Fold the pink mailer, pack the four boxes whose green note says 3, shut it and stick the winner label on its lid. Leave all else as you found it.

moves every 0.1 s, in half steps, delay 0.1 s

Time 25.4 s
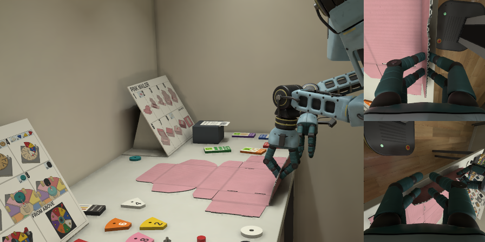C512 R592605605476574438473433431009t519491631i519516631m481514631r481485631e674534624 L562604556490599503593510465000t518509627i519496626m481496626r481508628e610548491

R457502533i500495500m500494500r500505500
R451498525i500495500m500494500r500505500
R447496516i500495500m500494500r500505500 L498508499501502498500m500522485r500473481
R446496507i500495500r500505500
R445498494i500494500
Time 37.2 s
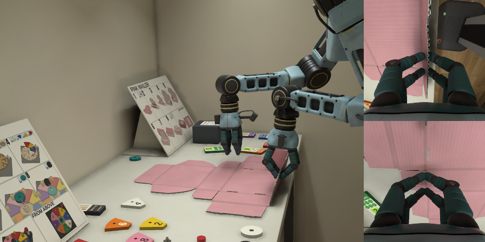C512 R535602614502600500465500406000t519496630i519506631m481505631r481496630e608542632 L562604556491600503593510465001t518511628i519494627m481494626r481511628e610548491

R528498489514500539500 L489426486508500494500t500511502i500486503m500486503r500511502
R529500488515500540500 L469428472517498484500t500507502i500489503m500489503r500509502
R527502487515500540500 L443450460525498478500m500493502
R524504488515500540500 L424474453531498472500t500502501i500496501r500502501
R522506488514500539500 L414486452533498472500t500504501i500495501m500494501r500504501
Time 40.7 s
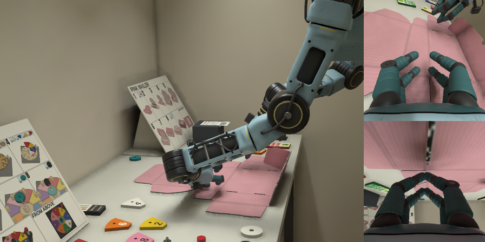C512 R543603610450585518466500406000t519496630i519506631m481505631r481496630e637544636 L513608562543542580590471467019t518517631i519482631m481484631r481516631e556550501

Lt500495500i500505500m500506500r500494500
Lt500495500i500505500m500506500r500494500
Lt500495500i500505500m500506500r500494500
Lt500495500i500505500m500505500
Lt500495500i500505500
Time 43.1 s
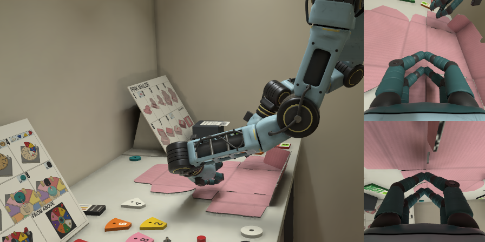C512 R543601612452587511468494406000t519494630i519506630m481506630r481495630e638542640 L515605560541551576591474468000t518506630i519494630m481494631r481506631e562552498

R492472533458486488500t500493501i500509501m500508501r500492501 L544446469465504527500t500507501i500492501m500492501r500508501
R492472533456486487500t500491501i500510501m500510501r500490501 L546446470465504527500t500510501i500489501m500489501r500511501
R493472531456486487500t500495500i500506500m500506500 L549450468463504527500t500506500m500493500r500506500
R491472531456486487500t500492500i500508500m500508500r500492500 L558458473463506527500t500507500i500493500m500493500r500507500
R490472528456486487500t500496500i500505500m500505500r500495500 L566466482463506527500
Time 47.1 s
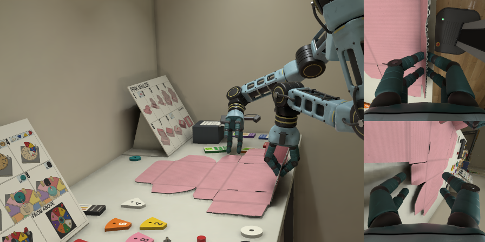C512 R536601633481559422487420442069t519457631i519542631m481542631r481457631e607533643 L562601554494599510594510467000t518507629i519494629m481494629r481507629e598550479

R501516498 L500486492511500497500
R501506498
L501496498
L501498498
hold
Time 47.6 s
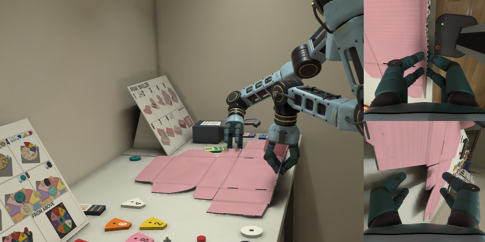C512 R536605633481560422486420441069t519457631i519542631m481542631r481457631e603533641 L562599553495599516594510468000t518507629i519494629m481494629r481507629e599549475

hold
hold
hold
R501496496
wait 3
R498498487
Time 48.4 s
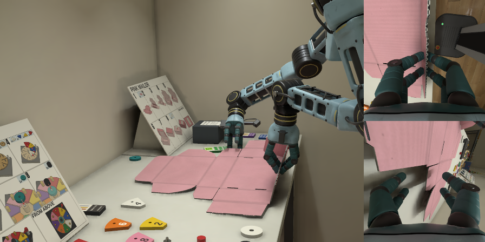C512 R536605633481560422486420441069t519457631i519542631m481542631r481457631e603533641 L562599553495599516594510468000t518507629i519494629m481494629r481507629e599549475

R495498474
R490498455 L502502499
R487494444 L502504501500500500500
R489492445500502500500 L503512503495500503500
R494492455 L502520507489500503500t501480489i500530479
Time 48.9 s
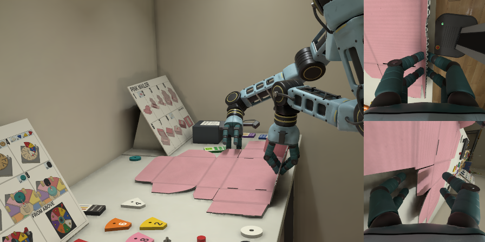C512 R534604625482560423486420441069t519457631i519542631m481542631r481457631e606535640 L562599553495599515594510468000t518507629i519494629m481494629r481507629e599549476

R501494469 L504526509486500504500
R504494480500502500500 L504526509486500504500
R501488482502504499500 L504522507488500505500
R498478477504506499500r500501500 L503516505491500504500
R491470468509510498500
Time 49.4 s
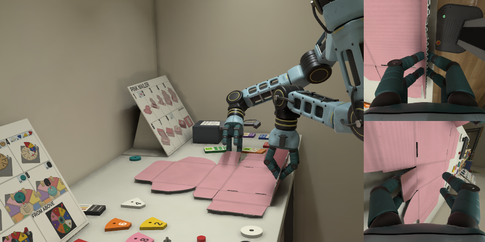C512 R534603619480562424484421440069t519457631i519542631m481542631r481456631e611538640 L562604555491600505594510467000t519507629i519494629m481494629r481507629e597551481

R484466462509512496500r500502500 L500508500
R477468456509514496500t500501500
R476476455509512496500 L498508499500502500500
R474486453509508498500
R475494449509504498500t500502500
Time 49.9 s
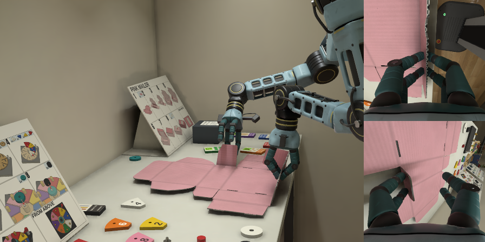C512 R530597611475568431477427436070t519457631i519542631m481542631r481457631e617538641 L562604555490599503594510466000t519507629i519494629m481495629r481507629e597551483

R476506447509502496500r500502500e482502491 L501508498
R479514450511502497500e477502487 Lt500480488m500529479r500468476
R482524455511500497500e476504483
R485530458511500497500
R489532466509500496500r500499500
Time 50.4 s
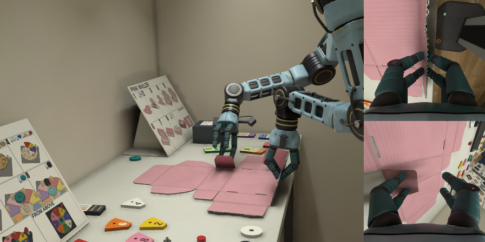C512 R525600601476574437475432431069t519458631i519542631m481542631r481458631e613539639 L562604555490599503594510466000t519506629i519494629m481495629r481507629e597551482

R493528475r500499500
R496518486504500499500
hold
R501502498t500499500
hold
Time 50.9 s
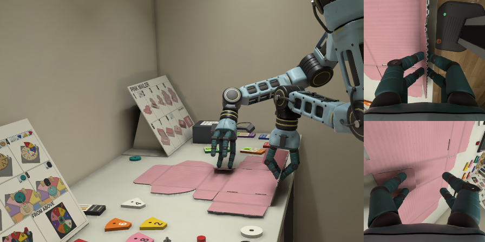C512 R524604597477576440474436428068t519458631i519542631m481542631r481458631e609540635 L562604555490599503594510466000t519506629i519494629m481495629r481507629e597551483

hold
hold
hold
R500502500
Rt500499500
hold
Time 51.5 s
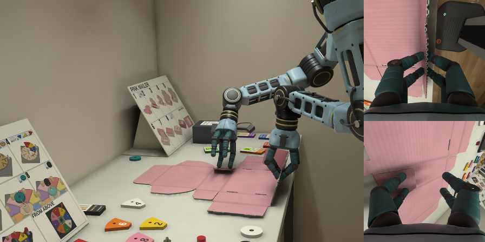C512 R524604597477577440474436428068t519458631i519542631m481542631r481458631e610540635 L562604555490599503594510466000t519506629i519494629m481495629r481507629e597551483

hold
R501496502506500493500t500501500i500499500m500499500r500501500
R503490505512498487500t500507500i500490500m500490500r500511500
R505484510521496479500t500517498i500475496m500475496r500525496
R506480514525496472500t500520497i500470494m500470494r500529494
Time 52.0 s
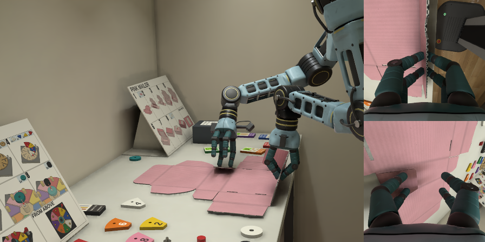C512 R524604598481580443471440425059t519462631i519537631m481537631r481463631e609540636 L562604555490599503594510466000t519506629i519494629m481495629r481507629e597551483

R509484519528494467500t500524494i500467489m500467489r500533489
R509490526529494465500t500498501i500505502m500505502r500495502
R510496530532492463500t500492503i500515505m500515505
R508500536532492463500t500495504i500513506m500513506r500487506
R509504540532490463500i500504502
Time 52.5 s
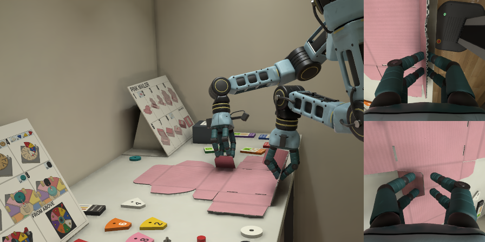C512 R527602603505592461463465414032t519474630i519522630m481522630r481478630e599534636 L562604555490599503594510466000t519506629i519494629m481495629r481507629e597551483

R509510542531490465500t500505501i500496501m500496501r500503501
R509512542530488467500t500506500i500495500m500495500r500504500
R509512540528488469500t500506500i500495500m500494500r500505500 Lt499481489m501528480
R506506529522490475500t500507500i500494500m500494500r500505500
R505504518515494486500i500495500m500495500r500505500
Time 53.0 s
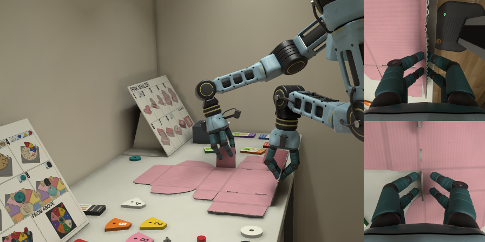C512 R529604613530594483465494406020t519482632i519519631m481518631r481481631e586528629 L562604555490599503594510466000t518507629i519494629m481495629r481507629e597551482

Rt500502500i500498500m500499500r500502500
Rt500505498i500494498m500494498r500506498
R500498500502500499500t500501499i500499500m500499500r500502500
Rt500505500i500495500m500495500r500504500
Rr500503501
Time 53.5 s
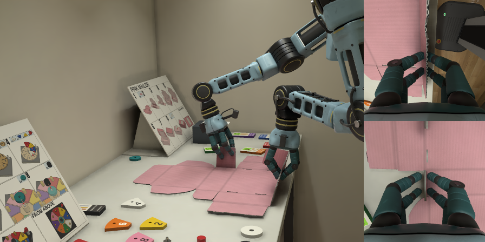C512 R529605615535593488467500406009t519488631i519513631m481513631r481486630e582526625 L562604555490599503594510466000t518507629i519494629m481495629r481507629e597551482

Rt500504500i500496500m500496500r500504500
Rt500505500i500495500m500495500r500504500
Rt500501500m500499500r500505500
Ri500495500
Ri500501499m500500499r500504500
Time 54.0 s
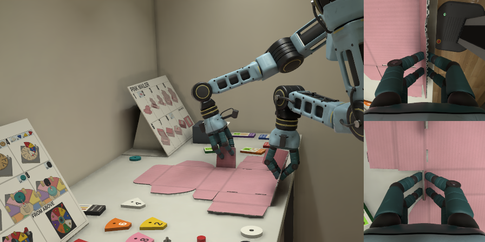C512 R529604615535593488467501406001t519491632i519508631m481510632r481492631e582526625 L562604555490599503594510466000t518507629i519494629m481495629r481507629e597551482

Rt500507497i500492496m500491496r500507497 Lt500481489r500467475
R501500498499500502500t500517492i500478488m500476488r500520488
R506498495504500509500t500524486i500466477m500466477r500531478
R512494495507500519500t500525484i500465474m500464474r500532475 Lt500485492i500524485m500522486r500474483
R518492495510500530500m500465475 Lt500495498i500509496m500508496r500490495
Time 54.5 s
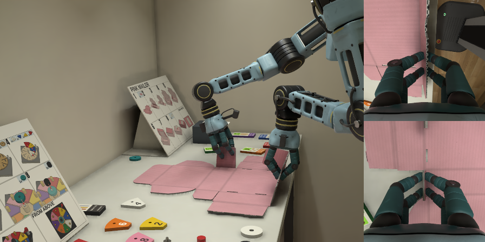C512 R529604614532594489467501406000t519494631i519506630m481507630r481495630e583527626 L562604555490599504594510466000t518507629i519494629m481495629r481507629e597551482

R523490494512500537500t500524485m500466475 Lt500501500i500499500m500499500r500501500
R526492491514500539500i500466475 Lt500503500i500497500m500497500r500503500
R526492489514500539500 Lt500500499i500499500m500499500r500500499
R526494489514500539500e571506548 L501498498500500500500t500501500i500498500m500498500r500501500
R526496489513500541500 L503482497t500510501i500490501m500490501r500510501
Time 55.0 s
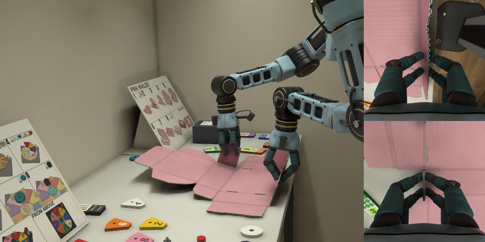C512 R533603613506600499467501406000t519494630i519506630m481507630r481494630e599532639 L562605555491600503593510466002t518509629i519491629m481492629r481510629e597551482

R528498489513500541500 L498450491503500497500t500515501i500487501m500486501r500514501
R528498489513500541500 L490426485508500494500t500508501i500492501m500492501r500508501
R526500489515500542500 L465430471517498486500t500507501i500492501m500491501r500507501
R526502489515500542500 L441450460525498478500i500494501m500494501
R524504488515500542500 L420472452531498472500
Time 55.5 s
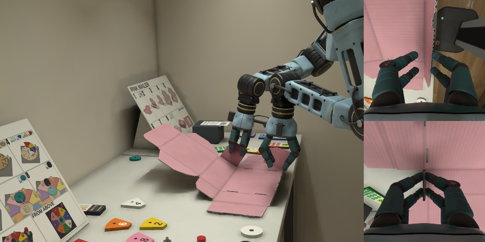C512 R538602612476597509466500406000t519494630i519506630m481507630r481495630e613532647 L559594552496599510594507467028t518523631i519479631m481479630r481522631e597551480

R524506490515500542500 L413484449536498471500t500504500i500494500m500494501r500505500
R522506490512498537500 L411490449535498473500
R519506493510498530500 L413492449535498473500
R512504495507498519500 L414492452535498473500
L413494456538496471500
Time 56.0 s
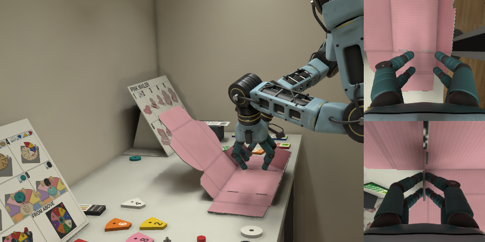C512 R543602610452586516467500406000t519494630i519506630m481507630r481495630e625534648 L541591542517592535595494468039t518528631i519472631m481473631r481527631e592551475

R502502499503500505500 L416500461538496471500
L420508468538496471500
L422522481537494473500
L426534491537492473500
L427546500536490475500
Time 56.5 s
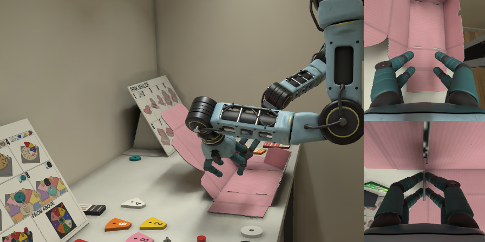C512 R543603610450585517467500406000t519494630i519506630m481507630r481495630e626534648 L523592535534573560593482468039t518528631i519472631m481472631r481528631e578552477

L431554507534490475500
L436556521534490477500
L448556537530490477500
Rt500523486r500533475 L475546570521492485500
L504538599511496491500
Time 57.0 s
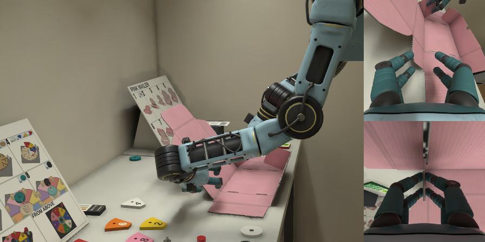C512 R543603610450585517467500406000t519494630i519506630m481507630r481495630e626534648 L508604540542546579591472468039t518528631i519472631m481472631r481528631e558550486

L527526608
L534516597
L529508571
L520504545
L510502522
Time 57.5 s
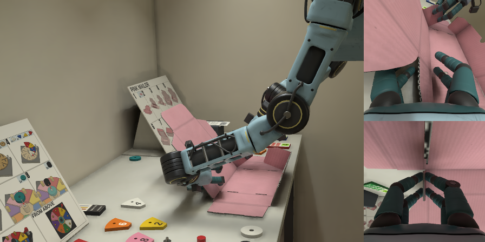C512 R543603610450585517467500406000t519494630i519506630m481507630r481495630e626534648 L512608560542542580590471468039t518528631i519472631m481472631r481528631e555550497

hold
hold
Lt500495500i500505500m500506500r500495500
hold
Lt500495500m500506500r500495500
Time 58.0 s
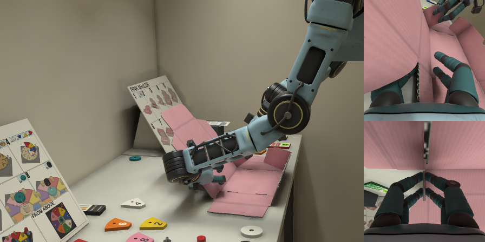C512 R543603610450585517467500406000t519494630i519506630m481507630r481495630e626534648 L513608561542543580590471468035t518525631i519474631m481475631r481526631e556550499

Lt500495500i500504500m500506500r500495500
Lt500495500i500504500m500506500r500495500
Lt500495500i500504500m500506500r500495500
Lt501495500i500504500m500506500r500495500
Lt501495500i500504500m500506500r500495500
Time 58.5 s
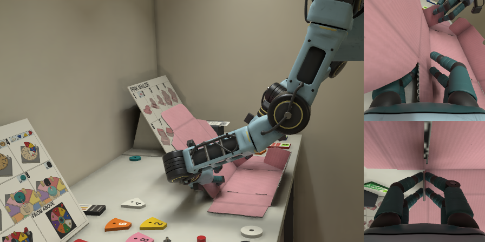C512 R543603610450585517467500406000t519494630i519506630m481507630r481495630e626534648 L513608561542543580590471468021t518517631i519480631m481483631r481518631e556550499

Lt500495500i500504500m500506500r500495500
Lt500495500i500504500m500506500r500500499
Rm500466476r500533474 Lt500495500i500504501m500506500r500501500
Lt500495500i500499500m500506500
Lt500495500i500499500m500505500
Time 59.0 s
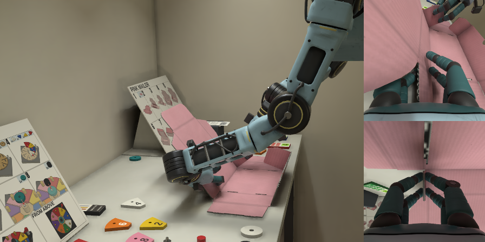C512 R543603610450585517467500406000t519494630i519506630m481507630r481495630e626534648 L513608561542543580590471468009t519510631i519485631m481492631r481517631e556550499

L502498499t500499499i500503499m500502499r500498499
Lt500494497i500513496m500510495r500488496
Lt500486492i500527488m500523486r500474488
Lt500479487i500537478m500531477r500464479
Lt500481488i500537476m500529477r500462476
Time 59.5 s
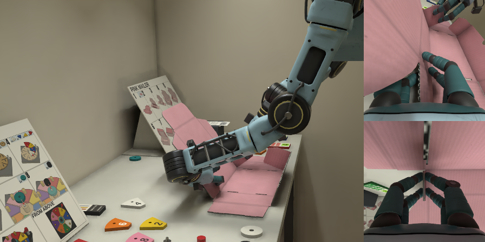C512 R543603610450585517467500406000t519494630i519506630m481507630r481495630e626534648 L513608561542543580590471468000t519502628i519488631m481500629r481515631e556550499

hold
L502500499501500502500
hold
Lt499483489
Rt500517490i500473482m500473483r500527481
Rt500506497i500490495m500490495r500510495
Rt500499500i500501500m500501500r500499500
Rt500497500i500503500m500503500r500497500
Rt500496500i500505500m500505500r500495500
Rt500494500i500507500m500506500r500493500
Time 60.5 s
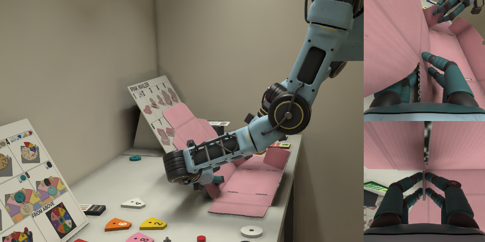C512 R543603610450585518467500406001t519491631i519509631m481510631r481492631e626534648 L513608561542543580590471469000t519501628i519488631m481501629r481514631e556550499

hold
Ri500503500
Rt500494500i500506500m500506500r500493500
Rt500493500i500507500m500507500r500492500
Rt500494500
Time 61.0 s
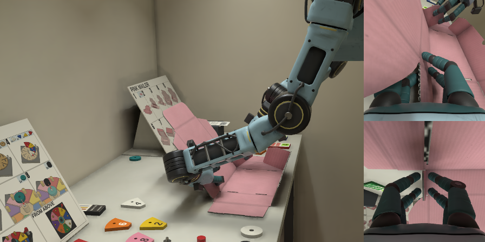C512 R543603610450585518467500406015t519484631i519516631m481516631r481485631e626534648 L513608561542543580590471469000t519501628i519488631m481501629r481514631e556550499

hold
hold
R502496499
R505490497t500496500i500504500m500504500r500496500
R520468495498500499500
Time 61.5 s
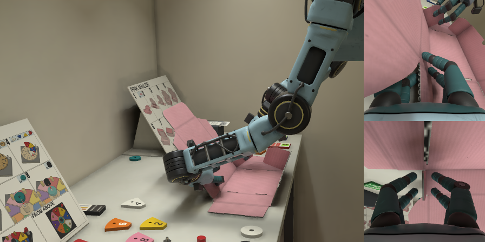C512 R543602610450585518467500406027t519478631i519522631m481522631r481478631e626534648 L513608561542543580590471469000t519501628i519489631m481501629r481514631e556550499

R535444494496500499500t500494500i500506500m500506500r500495500
R543434502487498496500m500504500 L502496499502500507500
R546440513476494491500t500496500i500505500m500505500r500495500 L505494497504500514500
R540458526467492486500m500503500 L509492496510500524500
R536474535461490484500t500496500i500504500m500504500r500495500 L514492494513500533500t500484490i500536475
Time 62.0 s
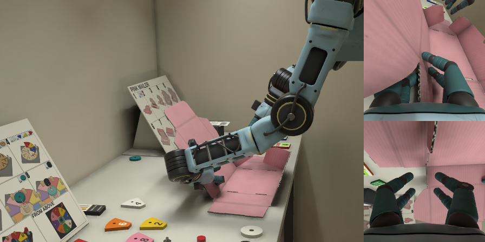C512 R550592610453588509469492405042t519471631i519529631m481529631r481472631e632528654 L513608561540543581591475468000t519501628i519489631m481501629r481514631e557550498

R531484538459490484500 L517492492514500537500
R528486541456490485500t500496500i500504500m500504500r500496500 L517492492515500540500
R528486541456490485500 L519494493515502542500
R527488543456492485500t500496500i500505500m500505500r500496500 L519494493517502542500
R526488545456492485500 L517496492515500540500
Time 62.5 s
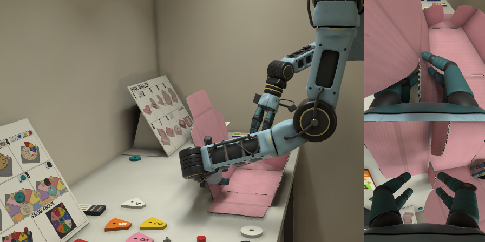C512 R557588618464591477473467409051t519466631i519533631m481533631r481467631e641513662 L516606560528545585594504467000t519501628i519489630m481501629r481514631e569553494

R524488545456492485500t500496500i500505500m500505500r500495500 L515496492517500536500
R526490547456490487500t500497500 L511496491516500525500
R526494547455490489500t500496500i500504500m500504500r500495500 L507496492515500513500
R526502553456492495500m500503500 L502496492513500504500
R525510557454494501500t500496500i500504500m500504500r500496500 L500496494515500498500
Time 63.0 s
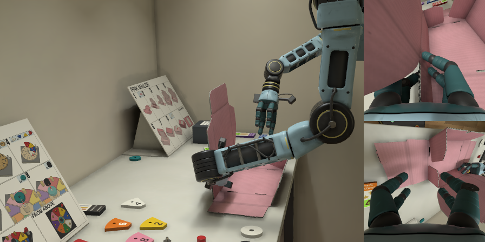C512 R564587628476581447474442423062t519461631i519539631m481539631r481461631e644506664 L519605559519540590592525469000t519502628i519489630m481501629r481514630e577554492

R524520561454496507500 L500494494513500498500
R521528562457498512500 L500494494513500498500
R516548551465500513500 L500496494
R512568531474502511500 L501498496507500498500
R502574499486502506500e457558475 L501500496504500499500
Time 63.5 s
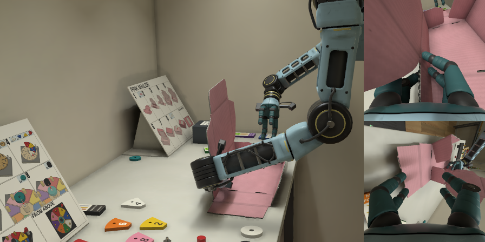C512 R568593641473559424480419445069t519458631i519542631m481542631r481458631e642514662 L518604558520533592592526471000t519502628i519489630m481501629r481514630e575554492

R494564469
R485542450500500500500 L501500498501502502500
R483522445 L502502499497502503500
R486506456 L504504501494500505500
R491496472 L503506503490500505500
